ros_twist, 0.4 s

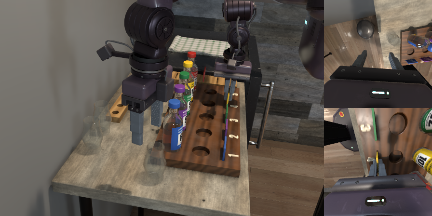R 308 -111 921, 0 0 -100, 100 0 0, 4. L 473 353 1056, 0 0 -100, -27 -96 0, 66. Base. Camera 351 894 1414, 15 -86 -49, -98 -19 4

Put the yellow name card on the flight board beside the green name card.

right_twist: {linear: {x: 0.001, y: 0.000, z: -0.009}, angular: {x: 0.00, y: 0.00, z: 0.00}}
right_gripper: {position: 0.000}
left_twist: {linear: {x: -0.001, y: 0.001, z: 0.000}, angular: {x: 0.00, y: 0.00, z: 0.00}}
left_gripper: {position: 0.066}
cmd_vel: {linear: {x: 0.000, y: 0.000}, angular: {z: 0.000}}
